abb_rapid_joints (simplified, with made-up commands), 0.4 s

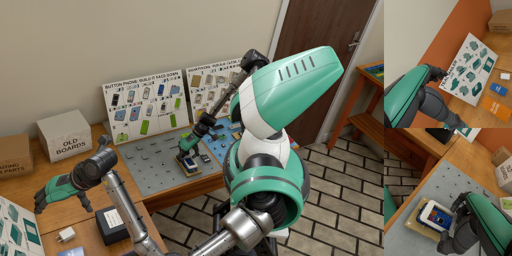R joints 28 97 -89 112 0 7 65, 230 -381 857, -8 5 -100, 84 54 -4, 27, tips 17 18 107, 16 76 108, 6 45 63, -10 42 56, -22 41 51. L joints 63 42 -24 99 49 -105 25, 530 277 1293, 0 0 -100, -100 0 0, 96, tips 15 12 123, 21 -106 124, 4 -106 125, -13 -107 122, -28 -104 102. Torso joints 407. Base. Camera 237 854 2098, 0 -76 -64, -99 -9 11
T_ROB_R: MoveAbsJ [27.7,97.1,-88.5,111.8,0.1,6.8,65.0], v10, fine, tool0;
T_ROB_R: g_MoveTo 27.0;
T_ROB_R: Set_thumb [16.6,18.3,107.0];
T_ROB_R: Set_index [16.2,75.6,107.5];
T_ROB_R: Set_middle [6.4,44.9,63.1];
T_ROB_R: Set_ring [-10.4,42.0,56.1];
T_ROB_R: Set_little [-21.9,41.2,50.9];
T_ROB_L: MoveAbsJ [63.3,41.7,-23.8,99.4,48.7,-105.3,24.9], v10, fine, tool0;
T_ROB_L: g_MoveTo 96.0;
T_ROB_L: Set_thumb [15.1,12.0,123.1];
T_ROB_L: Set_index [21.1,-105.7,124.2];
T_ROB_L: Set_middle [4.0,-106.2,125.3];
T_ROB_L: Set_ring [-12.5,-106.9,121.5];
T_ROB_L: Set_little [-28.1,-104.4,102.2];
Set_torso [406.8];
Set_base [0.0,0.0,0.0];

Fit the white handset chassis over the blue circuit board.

T_ROB_R: MoveAbsJ [21.4,96.7,-82.4,111.8,-5.2,6.6,71.0], v80, fine, tool0;
T_ROB_R: g_MoveTo 12.0;
T_ROB_R: Set_thumb [16.3,23.4,106.0];
T_ROB_R: Set_index [16.4,69.7,106.3];
T_ROB_R: Set_middle [6.4,44.9,63.0];
T_ROB_R: Set_ring [-10.6,42.2,56.1];
T_ROB_R: Set_little [-21.3,40.8,51.1];
Set_base [0.0,0.2,0.0];
